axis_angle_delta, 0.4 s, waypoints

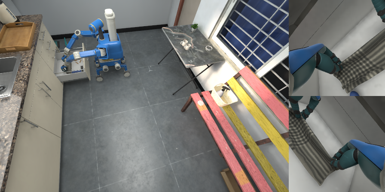R 722 -113 55, -1 0 -100, 96 27 -1, 0, tips 17 37 125, 21 51 126, 4 47 126. L 724 89 55, -1 0 -100, -100 1 1, 0, tips 14 -36 125, 21 -51 126, 4 -51 126. Base. Camera 9 1825 1683, -20 -50 -84, -96 28 6

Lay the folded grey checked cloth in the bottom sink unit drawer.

right position: 2.6 0.0 -2.2; rotation: -0.01 -1.00 0.06 0.6; thumb: -0.1 1.1 -0.4; index: 0.0 -0.6 -0.3; middle: 0.1 -0.2 -0.2
left position: 2.7 -0.2 -2.1; rotation: -0.07 -0.75 -0.65 0.3; gripper: 0.0; thumb: 0.2 -1.2 -0.4; index: -0.1 0.7 -0.3; middle: 0.0 0.4 -0.2
base: 0.0 0.0 0.0
